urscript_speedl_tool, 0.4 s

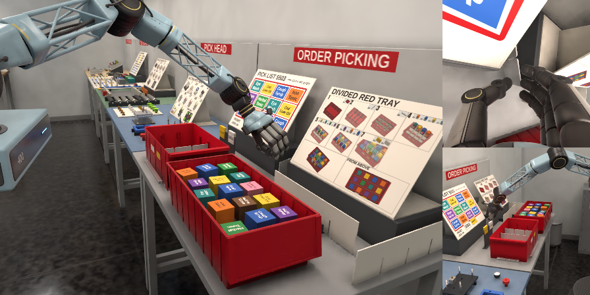R 215 391 1139, 59 78 -21, 42 -52 -74, 15, tips 0 -20 175, 30 18 178, 0 18 178, -30 18 178. Base. Camera 508, 1 31 95, 100 -2 0

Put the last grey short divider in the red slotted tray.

speedl(in_tool([-0.005, 0.030, 0.011, -0.05, 0.08, 0.04]), a=5)
rq_move(224)
set_thumb([0.000, -0.004, 0.000])
set_index([0.000, 0.004, 0.000])
set_middle([0.000, 0.003, 0.000])
set_ring([0.000, 0.003, 0.000])
set_base([0.000, 0.000, 0.000])
